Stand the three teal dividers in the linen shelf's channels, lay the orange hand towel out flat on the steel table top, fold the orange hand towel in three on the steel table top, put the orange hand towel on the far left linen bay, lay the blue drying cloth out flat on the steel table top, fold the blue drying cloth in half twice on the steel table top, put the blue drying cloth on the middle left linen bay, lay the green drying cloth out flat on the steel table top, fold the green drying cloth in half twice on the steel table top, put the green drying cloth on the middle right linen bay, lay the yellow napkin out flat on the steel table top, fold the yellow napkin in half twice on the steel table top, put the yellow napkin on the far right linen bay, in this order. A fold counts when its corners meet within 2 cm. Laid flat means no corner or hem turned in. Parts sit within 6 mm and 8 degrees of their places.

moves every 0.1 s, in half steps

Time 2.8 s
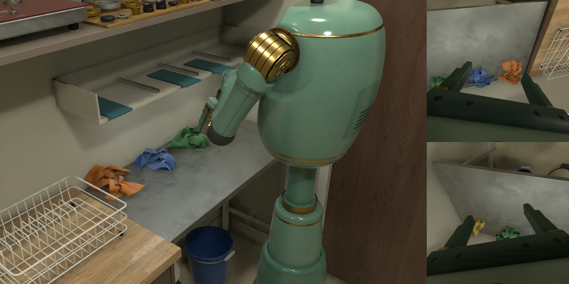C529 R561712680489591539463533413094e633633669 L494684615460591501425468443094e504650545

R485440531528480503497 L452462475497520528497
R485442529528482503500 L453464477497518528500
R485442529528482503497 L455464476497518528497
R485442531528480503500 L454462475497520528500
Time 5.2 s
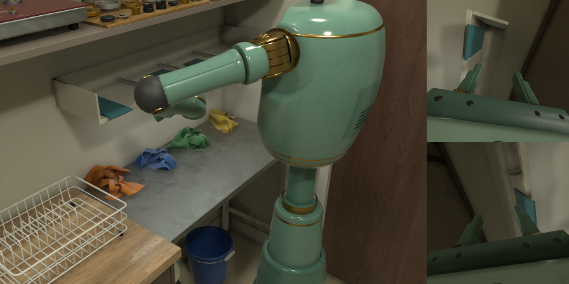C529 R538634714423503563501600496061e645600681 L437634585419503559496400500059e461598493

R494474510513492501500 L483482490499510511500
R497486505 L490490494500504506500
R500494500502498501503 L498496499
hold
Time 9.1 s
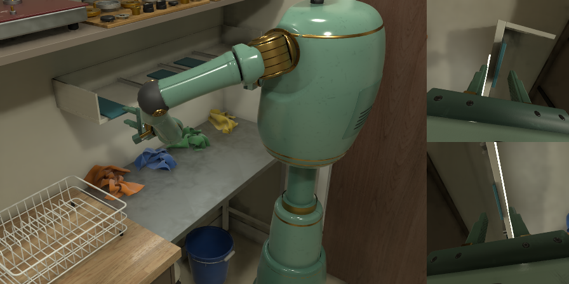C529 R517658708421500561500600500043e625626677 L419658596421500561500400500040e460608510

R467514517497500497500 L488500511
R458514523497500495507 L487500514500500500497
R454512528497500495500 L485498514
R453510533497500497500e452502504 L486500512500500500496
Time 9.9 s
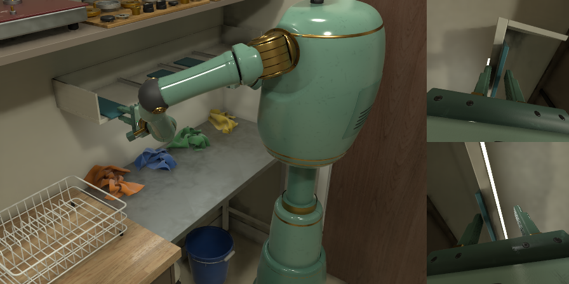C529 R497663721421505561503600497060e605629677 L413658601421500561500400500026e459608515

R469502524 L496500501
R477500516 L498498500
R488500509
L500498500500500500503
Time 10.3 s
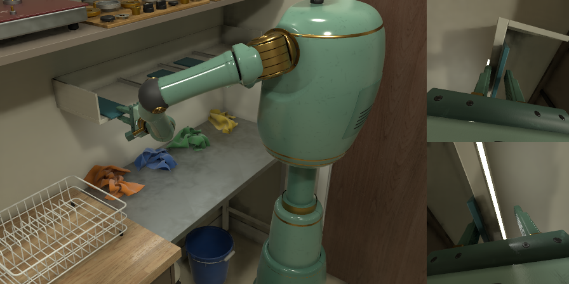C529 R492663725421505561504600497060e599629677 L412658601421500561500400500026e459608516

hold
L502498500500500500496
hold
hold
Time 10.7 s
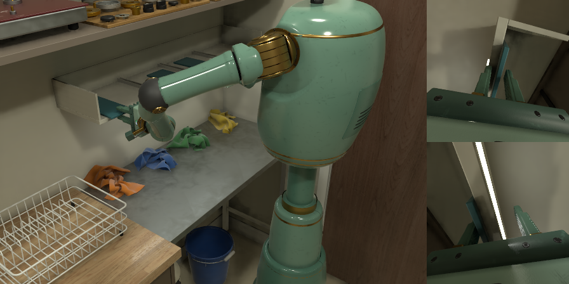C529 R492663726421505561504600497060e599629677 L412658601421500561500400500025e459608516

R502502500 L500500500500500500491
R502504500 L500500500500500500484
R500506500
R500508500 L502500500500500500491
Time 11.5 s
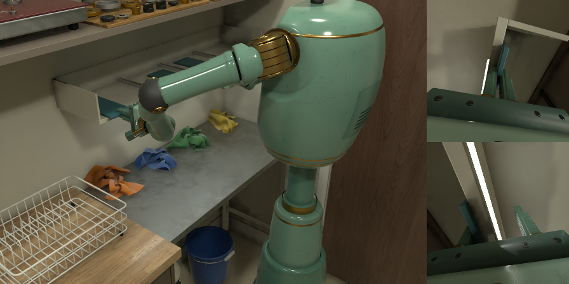C529 R492665726421505561504600497061e598630676 L412658601421500561500400500007e459608516

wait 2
R503504497
R507504494
R512504491
R515504488
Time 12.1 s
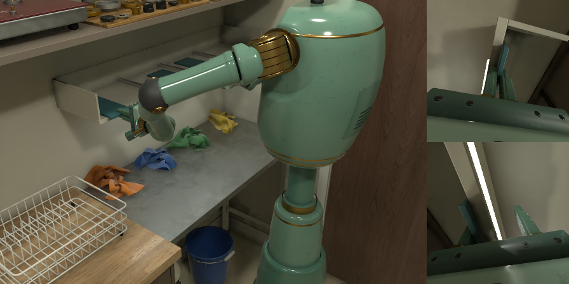C529 R493665725421504561503600497061e599630676 L412658601421500561500400500007e459608516

R517502487
R519502485
R521502484
R521502484
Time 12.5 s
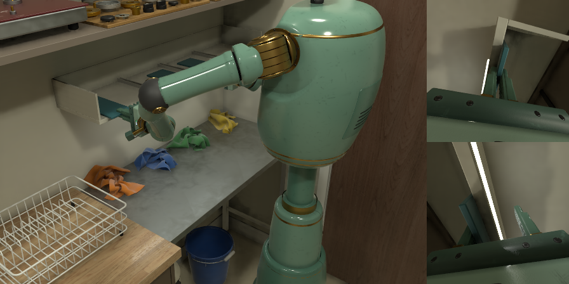C529 R497665722421504561503600497061e604630676 L412658601421500561500400500007e459608516

R519502485
R517504487
R512504491
R509502494
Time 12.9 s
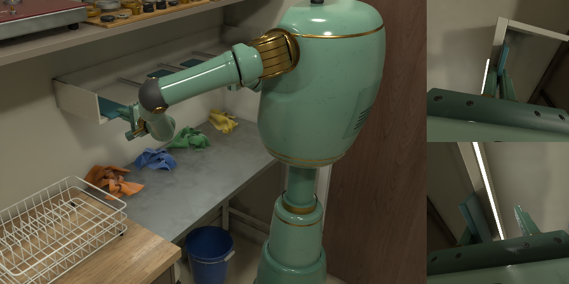C529 R500665719421504561503600497061e608631676 L412658601421500561500400500007e459608516

R507502496
hold
hold
hold
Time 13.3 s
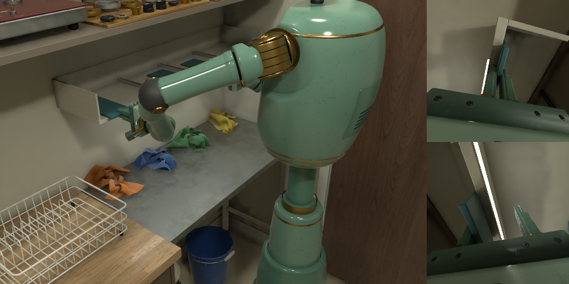C529 R501665719421504561503600497061e609631676 L412658601421500561500400500007e459608516

R507494494500500500497
R512486491503500503485
R512480491503500505500e512492505
R511482493503500505478
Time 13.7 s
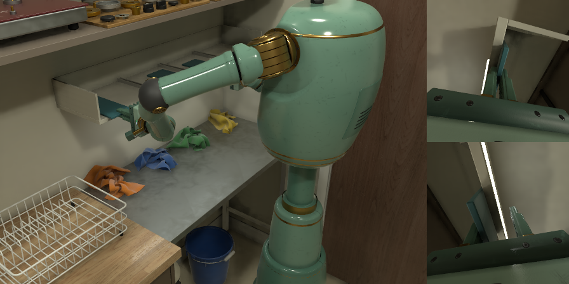C529 R503661717421501561501600499033e611630677 L412658601421500561500400500007e459608516

R506476499
R504482499
R500484500
hold
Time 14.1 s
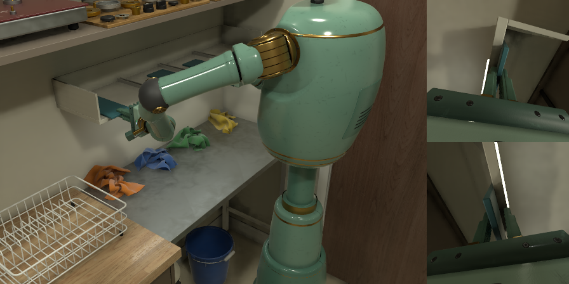C529 R503658717421500561500600500025e613628678 L412658601421500561500400500007e459608516

hold
R500498500500500500475
hold
hold
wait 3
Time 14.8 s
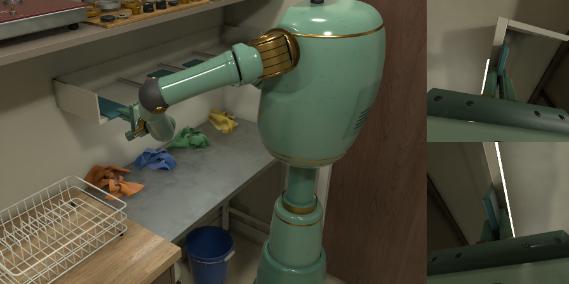C529 R503658717421500561500600500008e613628678 L412658601421500561500400500007e459608516

R500492500504500499500 L500494502498500500500
R500484500505500497500 L501484504495500503500
R500474500509500494500 L504472507492500508500e492478502
R502468501512500491500 L506466509490500511500
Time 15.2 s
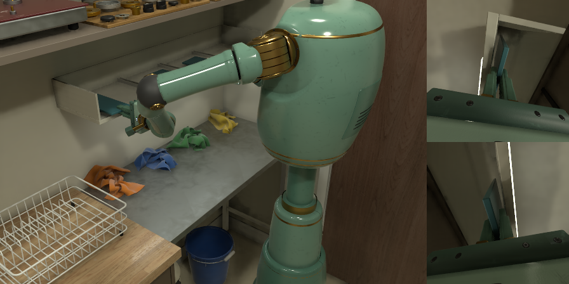C529 R503654717421500561504600505008e613627679 L413655603421501561503400505007e459605516

R503468503514500490500 L509468512486500512500
R503470505518500489500 L510470514483500515500
R501476506521500486500 L510476516482502517500
R502480508523500484500 L509480518480502520500
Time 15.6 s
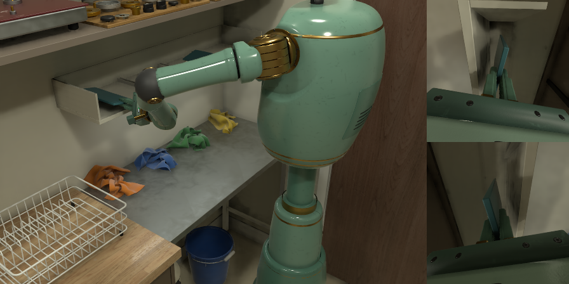C529 R504649719421500561514597518008e615623681 L415649606421501562514403519007e457601517

R501482510524500481500 L511482518478500520500
R501484512524500481500 L513482519478500520500e498484523
R505484513524500481500 L516484521476500521500
R506486515525500483500 L516484523476500521500
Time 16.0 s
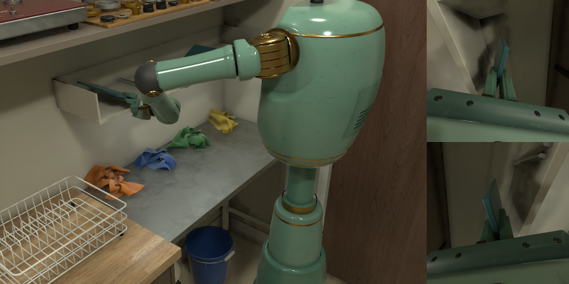C529 R504646722421500561528589536008e615619683 L417646610421500561528411536007e457598522

R506488515523500484500 L517486525478500518500
R504484517524500481500 L515486525478500518500e502502516
R504486517524500481500 L517488527478500520500
R505486519524500481500 L517488527478500520500
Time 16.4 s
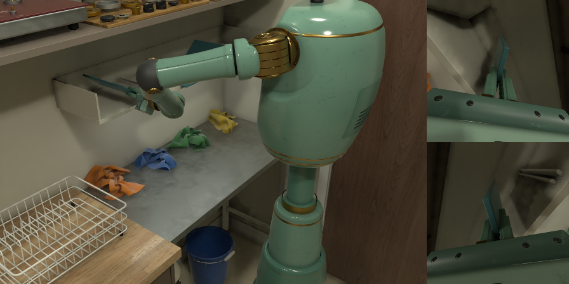C529 R505643726421500561539577551008e615616685 L421644616421500561539423551007e457598526

R505488521522500482500 L518488530478500520500
R506488523523500484500 L518488530478500520500
R508490525524500481500 L519488534476500519500
R508490525524500481500e498480509 L519488534476500519500
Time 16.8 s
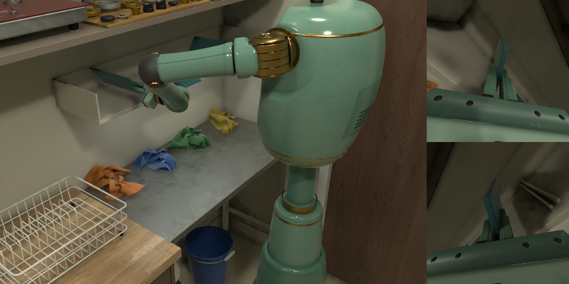C529 R506641731421500561549560563008e615613686 L424641624421501561549440564007e458596533

R506490525524500481500 L523490533478500520500
R506492525524500481500 L523490535478500520500
R507492527524500481500 L524492537476500519500
R506492530525500483500 L525494541478502518500e511502534
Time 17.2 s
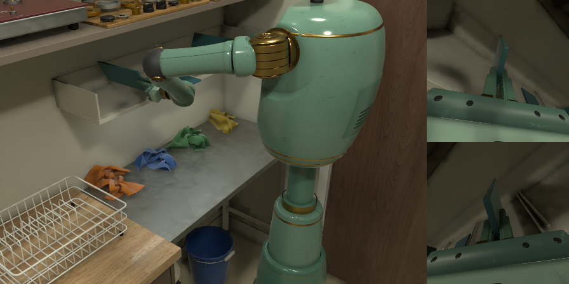C529 R507640737421500561556540573008e615609687 L429640632421501561556460573007e460595542

R506494530523500484500 L525494543478502520500e514506538
R508492531524502481500 L525496543476500521500
R511494534524502481500 L527496543478500520500
R511496534522500482500 L527498543478500518500
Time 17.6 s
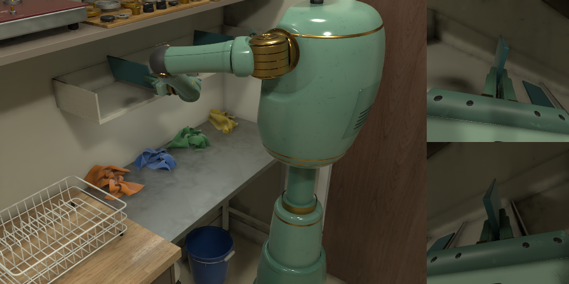C529 R509639745421500561560519578008e614608688 L434639642421500561560482578007e463596551

R508498533521500484500 L527498541480500518500
R508496531519500487500 L524496537481500515500
R506496523515500488500 L520498530486500512500
R504498515512500491500 L516498521490502509500
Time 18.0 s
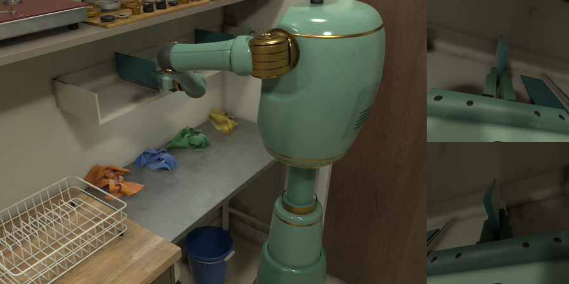C529 R510639751421500561561502579008e612606689 L439639650421500561561498579007e468596559

R501498506 L509498510
hold
L501498498
hold
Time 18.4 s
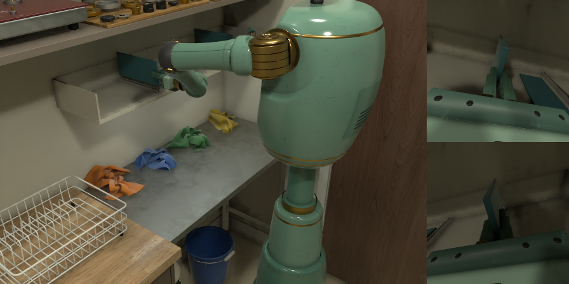C529 R510639752421500561561500579008e611607689 L439639650421500562562500579007e468595560

R502498500 L501498498500498502500
hold
R500502500 L500502500
R498506500 L497508503
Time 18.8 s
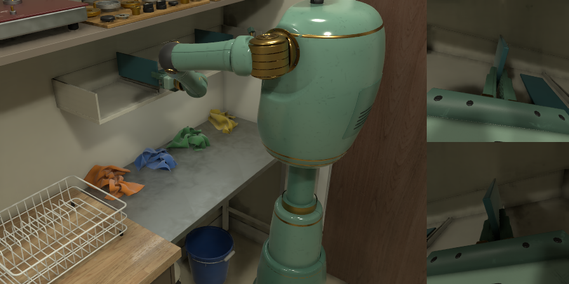C529 R510639752421500561561500579008e611607689 L439640650421500561561500579007e469596561

R497510503 L495512503
R499510504 L496514501e503516497
R499508502 L498512499e500518494
R500508500e492500500 L500508498e501512498
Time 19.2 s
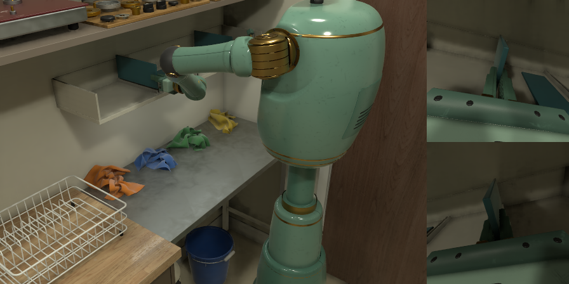C529 R509642753421500561561500579008e609608688 L438643651421500561561500579007e470599561

R500508498 L500508500e504508501
R500504498 L500506502
R500508498 L502508500
R500506500 L502510500
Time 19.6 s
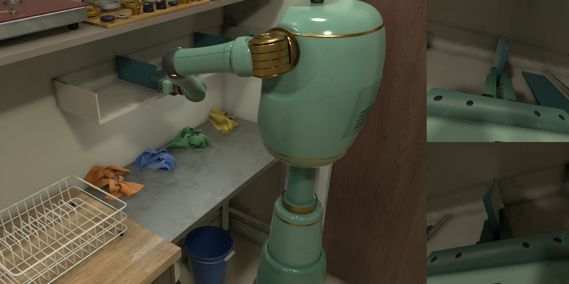C529 R509643753421500561561500579008e608608688 L438644652421499561561500579007e470600561

R500506500 L502512500
R500506500 L502514500
R498506500
hold
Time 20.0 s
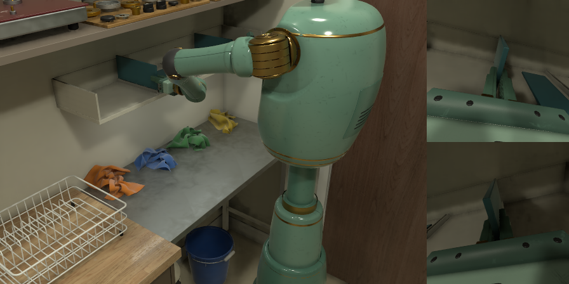C529 R509644753421500561561500579008e607609688 L438644652421498561561501579007e471601562

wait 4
R499498502
hold
hold
hold
L502508500
L502502500
L502500500
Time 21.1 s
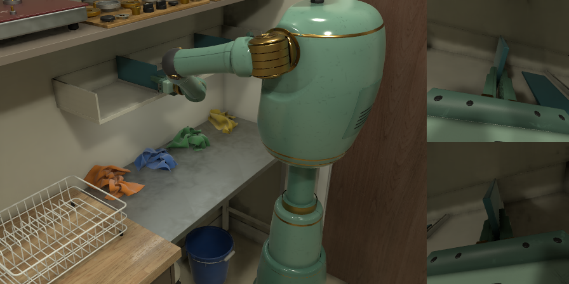C529 R509644753421500561561501579008e607609688 L438644652421499561561501579007e471601561

hold
hold
L504498501500502498500
hold
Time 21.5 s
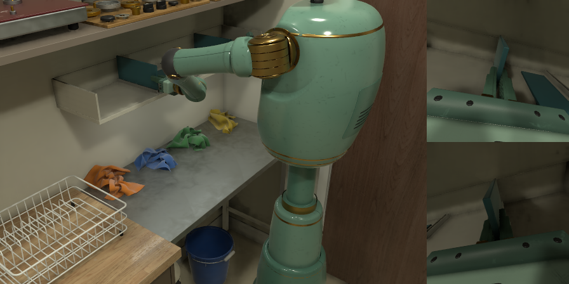C529 R509645753421500561561501579008e607609688 L439644652421500562562500579007e470601561

hold
L502498500
L502500500
L500504500
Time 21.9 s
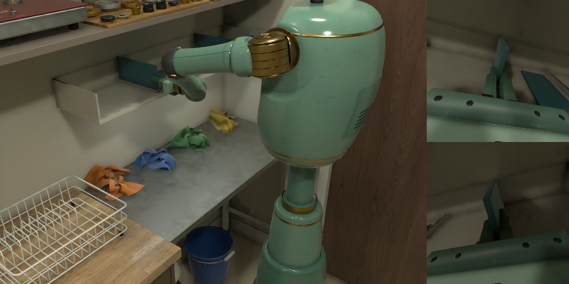C529 R509645753421500561561501579008e607609688 L439644652421500562562500579007e470600561

L500506500
L500508500
hold
hold
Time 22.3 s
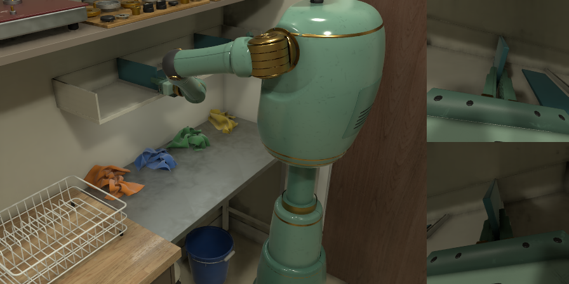C529 R509645753421500561561501579008e607609688 L438646652421500562562500579007e471602562

hold
hold
hold
L504496499
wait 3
R500502500 L500500502
